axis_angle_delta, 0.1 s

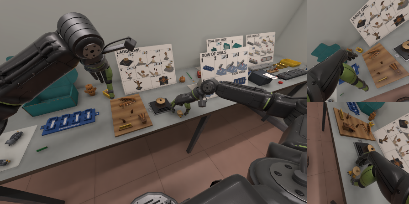R 447 -336 24, -1 0 -100, 69 72 -1, 52, tips 15 13 124, 24 80 125, 6 80 125, -10 40 66, -22 39 60. L 497 -8 253, 0 0 -100, -100 0 0, 96, tips 15 12 123, 21 -106 124, 4 -106 125, -13 -107 122, -28 -104 102. Base. Camera 99 -33 505, 68 -27 -68, -37 -93 0

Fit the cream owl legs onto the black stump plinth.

right position: 0.0 0.0 -0.2; gripper: 5.2; thumb: 0.0 0.0 0.0; index: 0.0 0.0 0.0; middle: 0.0 0.0 0.0; ring: 0.1 0.0 0.0; little: 0.1 0.0 0.0
left position: 0.0 0.0 0.0; rotation: -0.80 -0.59 0.11 0.1
